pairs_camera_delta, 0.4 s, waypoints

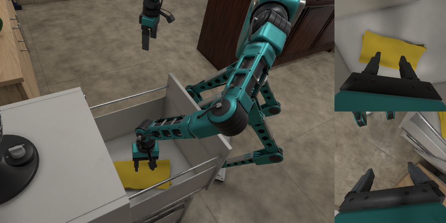R -78 -310 1038, -11 66 74, -28 70 -66, 94. L -90 218 934, -9 74 67, -99 3 -17, 53. Camera 1326, 11 -66 -74

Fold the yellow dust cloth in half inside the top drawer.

L: position x=+37 y=+25 z=+6 rotation rx=-11.5 ry=-2.2 rz=-5.5 grip=-6
